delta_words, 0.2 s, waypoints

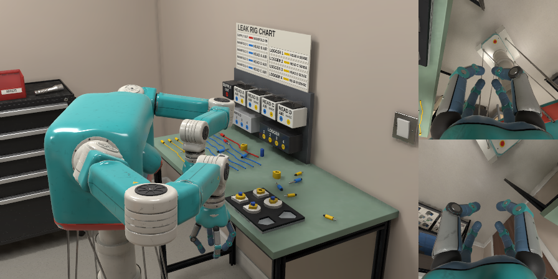R -2 652 975, 0 100 0, 98 0 20, 41, tips 0 -28 123, 28 0 123, 0 27 123, -27 0 123. L -52 647 1237, 0 100 0, 15 0 -99, 21, tips 0 17 123, 17 0 123, 0 -17 123, -18 0 123. Base. Camera 752, -1 35 94, 100 2 0

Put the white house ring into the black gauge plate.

R left 1 close 1t500500500i500500500m500500500r500500500 L right 5 down 2 away 17 cw 2 open 24t500516500i516500500m500484500r485500500 B498500498
